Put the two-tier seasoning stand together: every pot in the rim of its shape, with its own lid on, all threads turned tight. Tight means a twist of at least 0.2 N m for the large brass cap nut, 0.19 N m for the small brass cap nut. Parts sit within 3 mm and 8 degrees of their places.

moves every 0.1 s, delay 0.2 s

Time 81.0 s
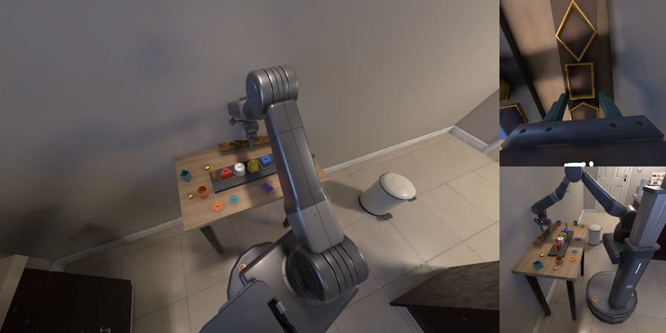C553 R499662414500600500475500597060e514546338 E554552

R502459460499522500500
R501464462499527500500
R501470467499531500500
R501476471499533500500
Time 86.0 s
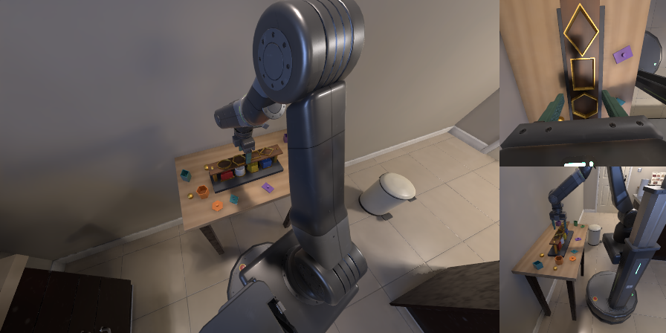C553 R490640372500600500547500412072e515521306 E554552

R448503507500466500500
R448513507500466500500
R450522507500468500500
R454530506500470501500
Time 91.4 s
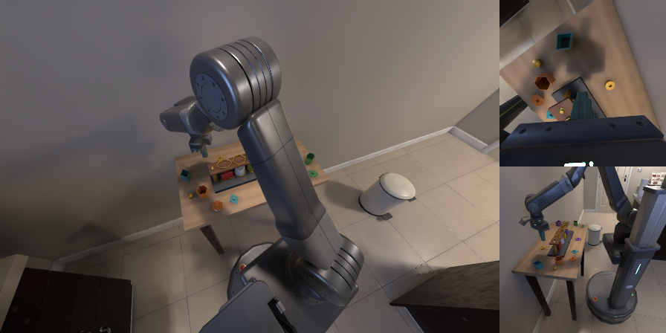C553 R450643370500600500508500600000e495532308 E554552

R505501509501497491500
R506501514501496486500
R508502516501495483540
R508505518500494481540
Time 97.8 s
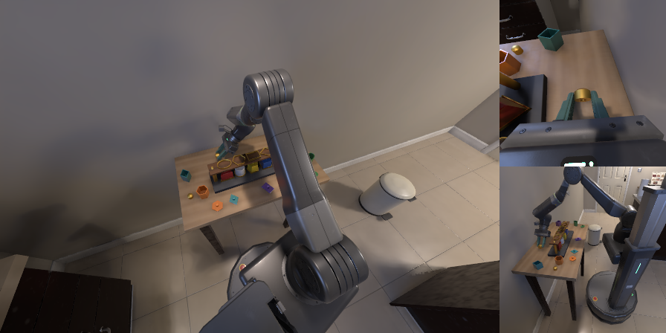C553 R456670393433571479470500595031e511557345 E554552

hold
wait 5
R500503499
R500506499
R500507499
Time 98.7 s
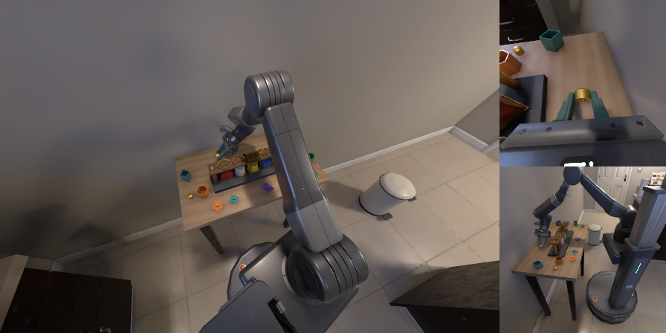C553 R456670393433571479470500595031e511557346 E554552

R501505499
R501503499
R501501499500500500514
hold
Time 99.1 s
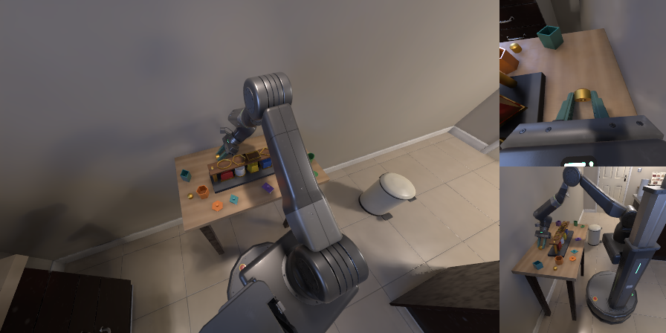C553 R456673393433571479470500595031e510559347 E554552

hold
hold
hold
hold
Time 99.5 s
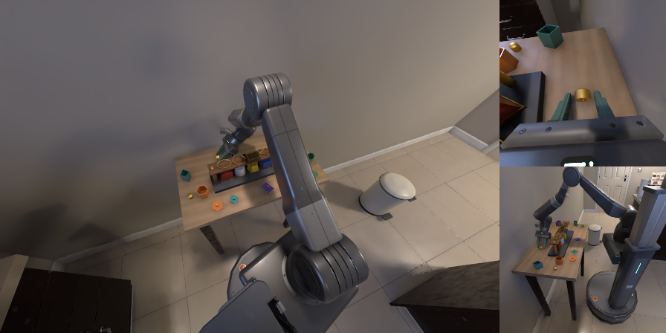C553 R456673393433571479470500595045e510559347 E554552

R502494500
R504487501
R506480501
R506478501500500499500
R503481500502500495500
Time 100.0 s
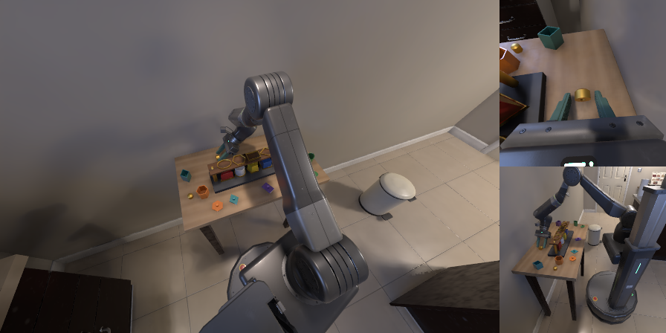C553 R457670394433571479470500595045e512556345 E554552

R500486499504500489500
R498491498505500485500
R498495499505500482500
R498497499506500480500
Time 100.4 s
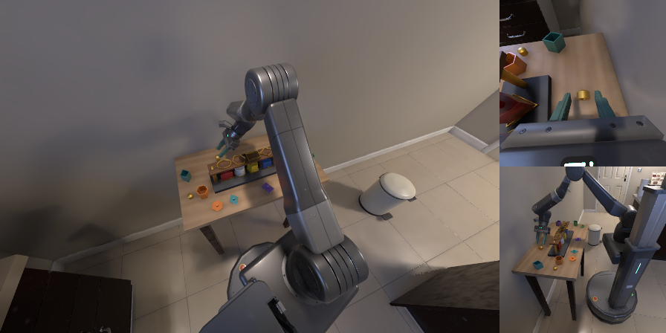C553 R458663394441578482470500595045e509549339 E554552

R498498498506500479500
R498499498507500478500
R498500499508500477500
R498500499508500476500
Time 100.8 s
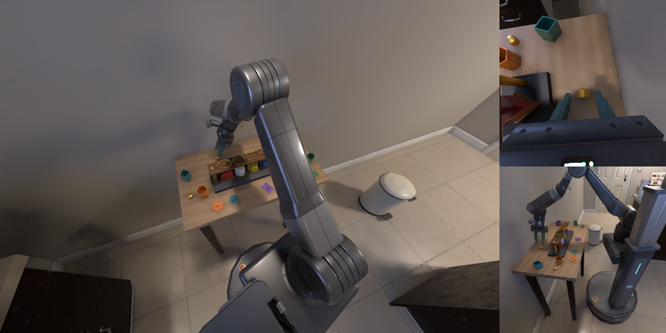C553 R457662393466593489470501595045e501547332 E554552

R499500499508500475500
R499500499508500475500
R498500499508500475500
R499500499508500476500
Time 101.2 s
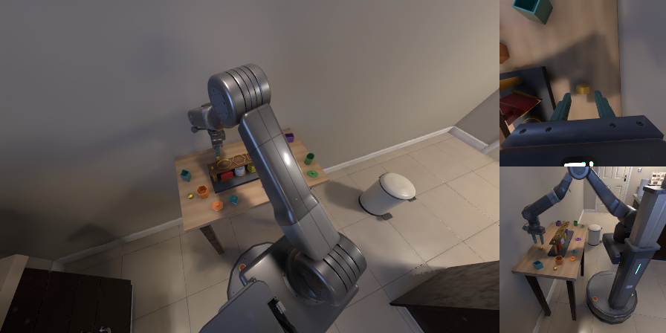C553 R456662393501600500470500595045e490549326 E554552

R499500499507500477500
R499501499507500477500
R499502499507500478500
R499502498506500480500
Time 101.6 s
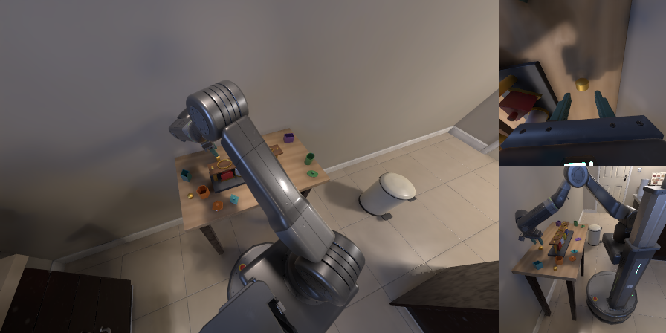C553 R455662393535593511470500595045e479558324 E554552

R499503498506500481500
R499507499505500483500
R500510499504500486500
R501507499503500492500
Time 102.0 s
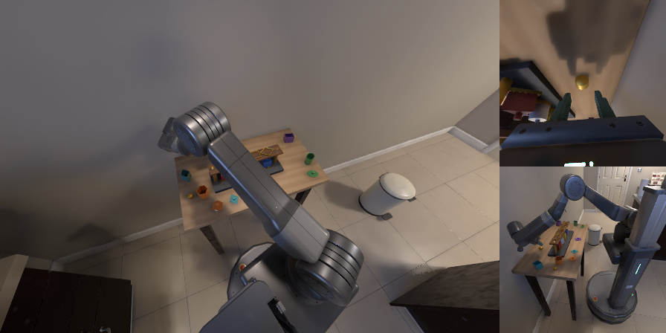C553 R454663393560578519470500595045e469571323 E554552

hold
R502499500
hold
hold
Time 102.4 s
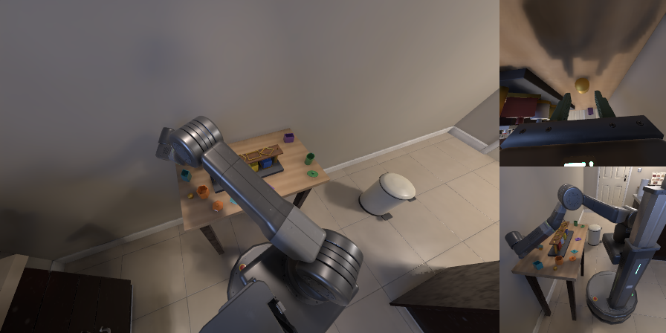C553 R454666393568570521470500595045e467575323 E554552

hold
R502500500
R502500501
R502499501
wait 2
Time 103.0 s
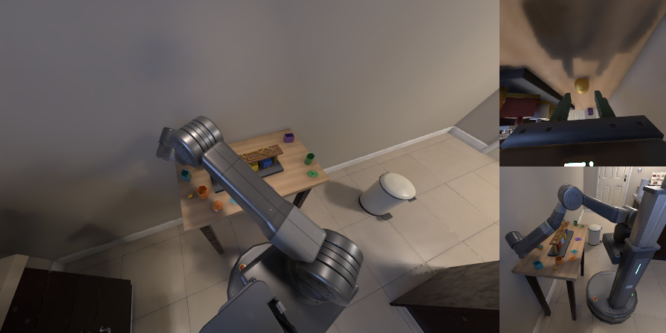C553 R454666393568571521470500595045e467576323 E554552

hold
R503507500499500501500
R505513500499499502500
R506515501499499501500
R505511501
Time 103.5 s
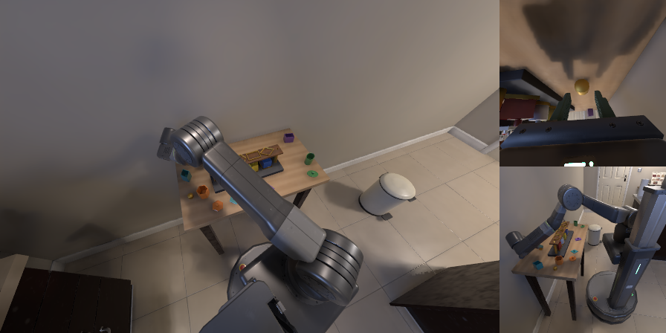C553 R455669393567572521470500595045e467576324 E554552

R503509501
R503506500
hold
hold
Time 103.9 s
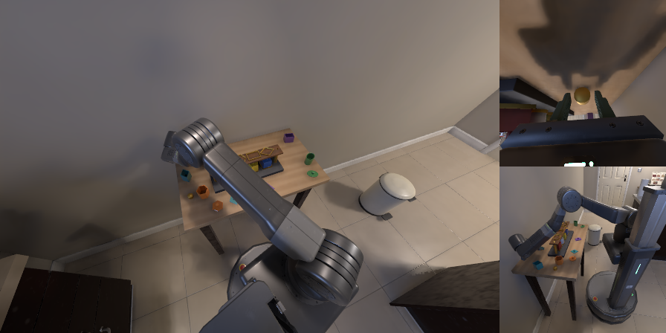C553 R456673393567572521469501595045e467578325 E554552

R501500500500500500460
R501500500500500500460
R501499499500500501460
hold
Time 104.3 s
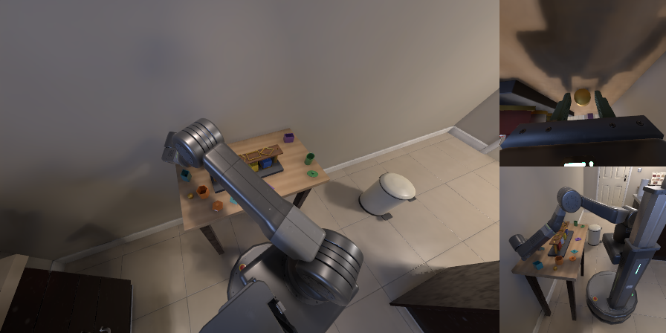C553 R456674394567572521469501595045e467579325 E554552

R501499500500500500470
hold
hold
hold
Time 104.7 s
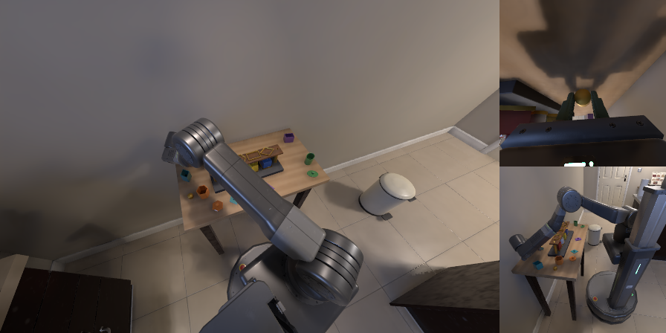C553 R456673393566572521469501595031e467579325 E554552

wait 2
R501495499
R501490499
R502485500
R502483500500500501500
R501488500498500506500
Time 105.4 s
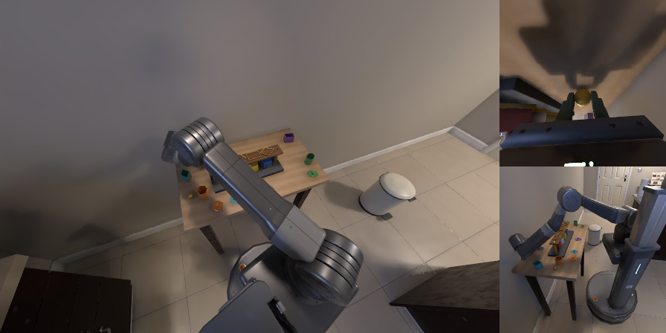C553 R456671393566572521469501595031e468576324 E554552

R501497500496500511500
R502501500494499515500
R502502500493499517500
R501501500493499519500
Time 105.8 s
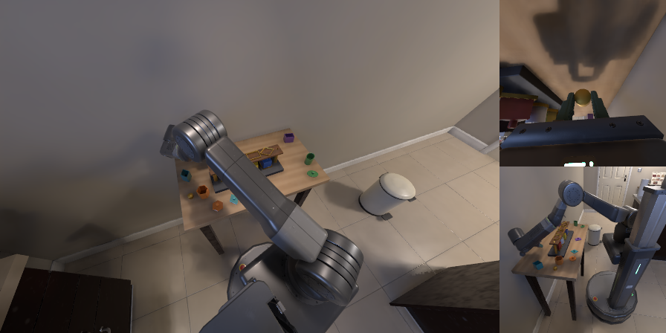C553 R456668394558579518469501595031e472569325 E554552

R500502500493499520500
R500501499492499522500
R501501499491499523500
R501500500491498523500
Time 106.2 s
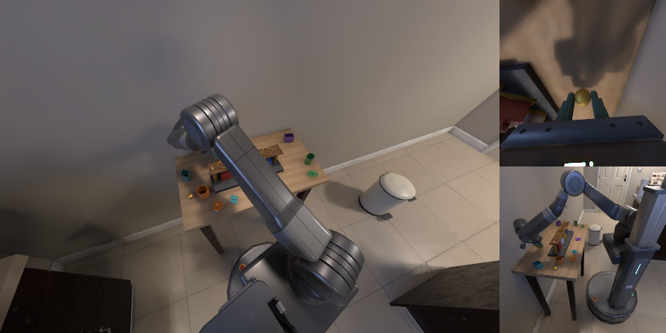C553 R456669393533594509467502594031e481559327 E554552

R501501500491498523500
R500500499491499524500
R500499499491499524500
R500499499491498523500
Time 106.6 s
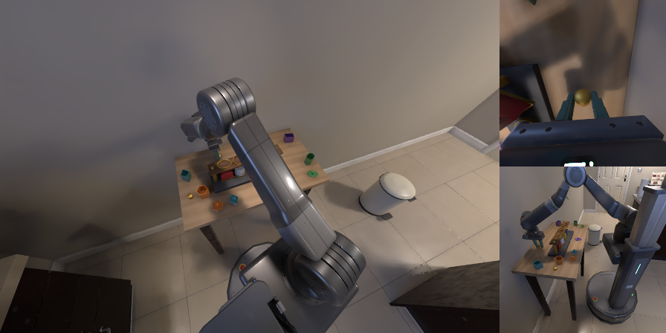C553 R456670393500600497463503593031e491553331 E554552

R501499500491498523500
R501499500491499522500
R501499499492499521500
R500499499492499520500
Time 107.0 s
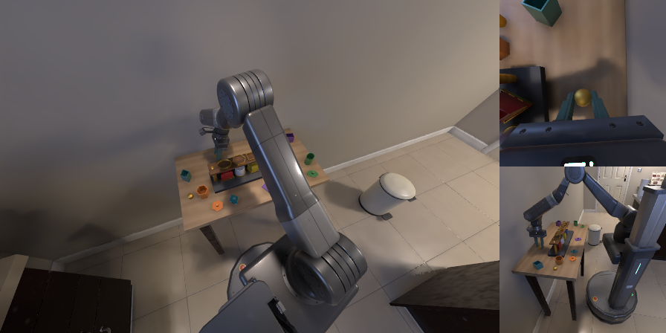C553 R455670393467593484461502592031e501553338 E554552

R501500499493499519500
R501501499494498517500
R502503499495498514500
R501502499496499508500
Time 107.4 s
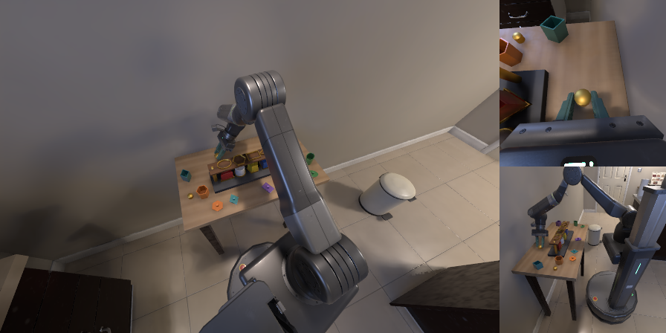C553 R455670393443578474459500591031e508558345 E554552

hold
hold
R501499499
hold
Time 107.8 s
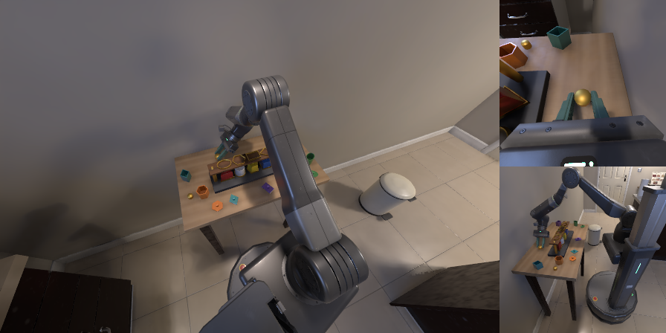C553 R455671393436571470458500591031e509561348 E554552

hold
hold
R500499498
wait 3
R501504499
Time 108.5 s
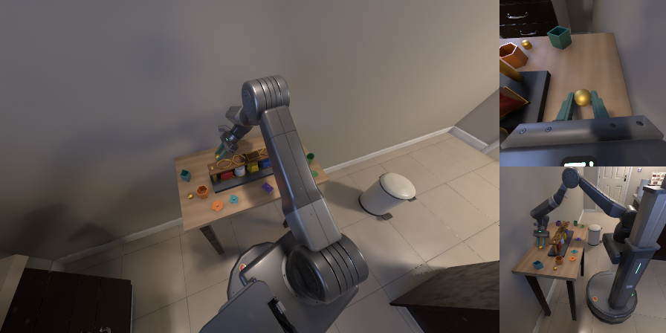C553 R455671393436571470458500591031e509561347 E554552

R501508499
R500508500
R500505500
R501503499
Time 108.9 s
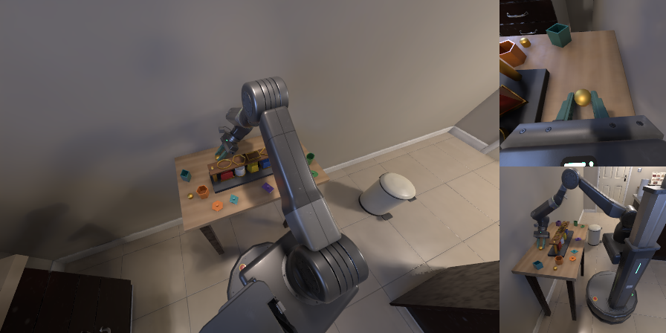C553 R455674393436571470458500591031e509562348 E554552

R501502499500500500514
hold
hold
hold
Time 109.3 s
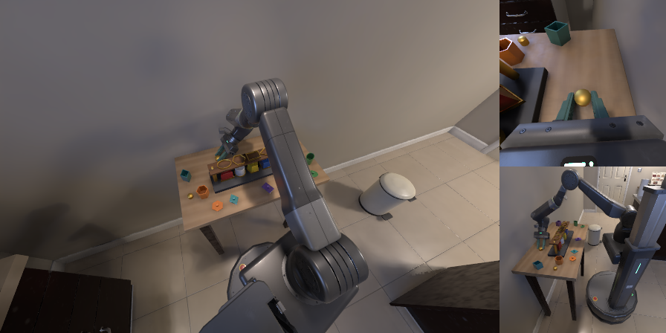C553 R455674393436570470458500591031e509563349 E554552

hold
hold
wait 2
R502493499
R504487500
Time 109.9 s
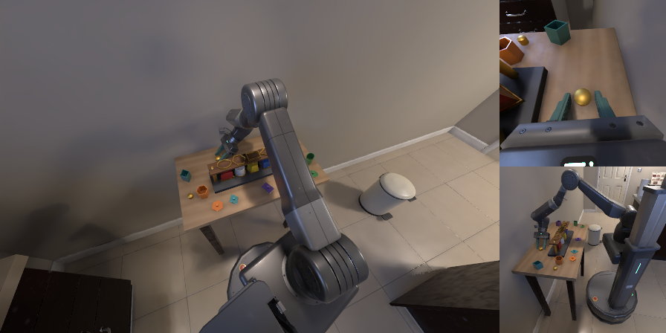C553 R455675393436571470458500591045e509563349 E554552

R506480502
R506479502
R503486501501503496500
R500496500501506491500
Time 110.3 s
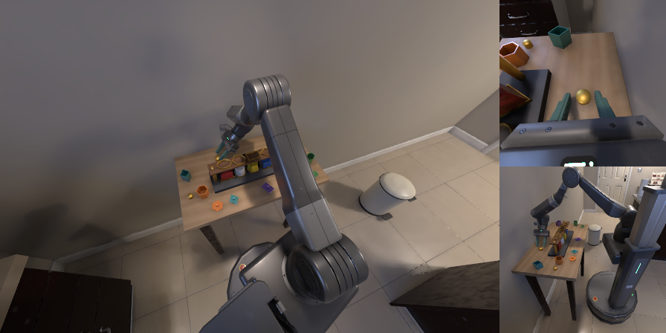C553 R457668394436571470458500591045e511559347 E554552

R498501499502508488500
R499502499503509485500
R499501499503510484500
R499501499503511483500
